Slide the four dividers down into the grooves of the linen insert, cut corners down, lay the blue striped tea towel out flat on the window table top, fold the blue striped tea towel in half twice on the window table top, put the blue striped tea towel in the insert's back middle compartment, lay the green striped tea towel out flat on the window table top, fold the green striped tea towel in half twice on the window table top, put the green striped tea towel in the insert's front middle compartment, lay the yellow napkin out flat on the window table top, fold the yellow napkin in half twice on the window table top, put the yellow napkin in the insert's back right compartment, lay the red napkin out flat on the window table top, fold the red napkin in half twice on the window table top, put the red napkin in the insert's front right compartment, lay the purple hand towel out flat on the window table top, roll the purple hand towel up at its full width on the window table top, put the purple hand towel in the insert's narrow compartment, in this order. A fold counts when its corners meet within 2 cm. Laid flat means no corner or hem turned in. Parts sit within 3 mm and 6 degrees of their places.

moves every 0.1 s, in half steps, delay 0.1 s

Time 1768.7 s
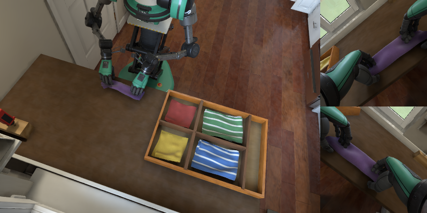C561 R451754435513599492485494401034t515522624i521571625m504571625r488572622l473574610e412729538 L487754420486599502548506588033t515477625i521429625m504429625r488428622l472426609e574733486

L500502500
hold
Rm500500501 Lr500500499
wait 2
Lm500500501
hold
R500502500496498499500 L500502500499500502500
R501504502494498500500 L500504500497500503500
R501504502491500502500m500501500 L501504502495500505500
R499504502491500502500 L501504502493500504500m500499500
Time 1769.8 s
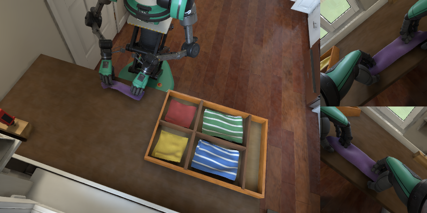C561 R451755435513599490486492401034t515522624i521571625m504571626r488572622l473574610e412729539 L487754419484599500548507588033t515478625i521429625m504429625r488428621l472426609e575733486

R500502500494500500500
R498502499 Lt500501500
L501506498
hold
Rt499502500i500497500m500497500r500497500l500499500 Lt500498500i500502500m500503500r500502501l500502500
R499504496t499504500i500495500m500495500r500495500l500496500 L499506496t500496500i500504500m500505500r500504501l500505500
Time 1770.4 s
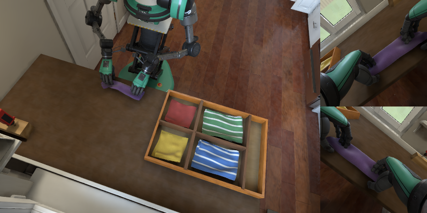C561 R451755435512598485486487402034t515523624i521571625m504571625r488572622l473574610e412729541 L487754420483598497548511587033t515477624i521429625m504429625r488428621l472426609e576733488

R498504493i500495500m500495500r500494500 L498506493m500505500r500504500
R496504491t500504500i500495500m500495500r500494500l500496500 L496506493t500495500i500504500m500505500r500506500l500505500
R494504490t500504500i500495500m500495500r500494500l500495500 L496506491t500495500i500504500m500505500r500506500l500505500
R496502491t500504500i500495500m500495500r500494500l500495500 L498506491t500495500i500504500m500505500r500505500l500505500
R496502493499502502500t500504500i500495500m500495500r500494500l500494500 L498506491t500495500i500504500m500505500r500506500l500506500
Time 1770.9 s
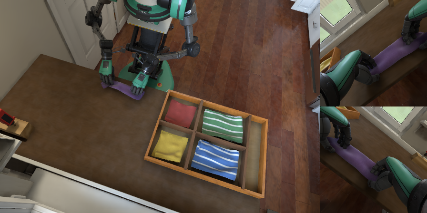C561 R451755434512598485486487402022t515527624i521564625m504564625r488563622l472568610e412729540 L487754419483598497548511587024t515474624i521435625m504436625r488435622l472433609e575733487

R497502495t500504500i500495500m500495500r500494500l500494500 Lt500495500i500504500m500505500r500505500l500506500
Rt500504500i500495500m500495500r500494500l500494500 Lt499495500i500504500m500505500r500506500l500506500
Rt500505500i500495500m500495500r500494500l500494500 Lt499494500i500504500m500505500r500506500l500506500
Rt500506500i500494500m500495500r500494499l500494500 Lt499493499i500505500m500506499r500506500l501506500
Rt500508500i500494500m500495500r500494499l500494499 Lt500492499i500505500m500506499r500506499l501506500
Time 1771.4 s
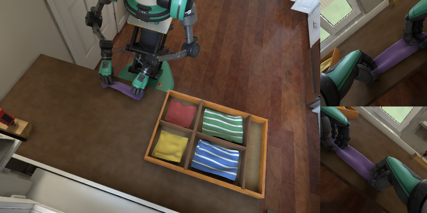C561 R450755433511598485485486402011t515530625i521556626m504557626r487554622l472559610e413729540 L487754417482598497548511587013t515470625i521441625m504442626r488444622l472443610e575733486

Rt500509499i500494499m500494500r500494500l501494499 Lt500496499i500505500m500501499r500506499l500506500
Rt500509499i500494498m500494500r500496500l501494500 Li500505500r500506499
Rt499510499m500496499 Li500505500m500499500
R500506500t499508499m500500499 Lt499497499i500506499r500501499
Rt500509499 Lt499493498i500503499r500502499l501499500
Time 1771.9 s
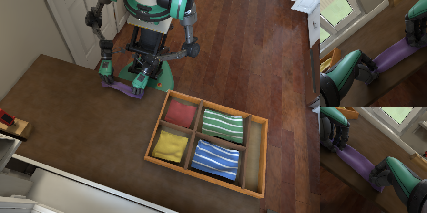C561 R450754433511598485485486402000t515538626i521549625m504551626r487547622l472549610e413729540 L486754417482598497548512587008t516469625i521447626m504444625r487450622l472451610e575733486

Rt500507497i500499499m500497499 Lt500486496i500506497m500503499
Rt501513495i499495498m500495498 Lt501480494i499509496m500504498r501502499
Rt502518492i499491497m500494498 Lt501478493m500504498r501503499
Rt502519492i499490496 Li499508496m500503499l500501500
Rm501496498
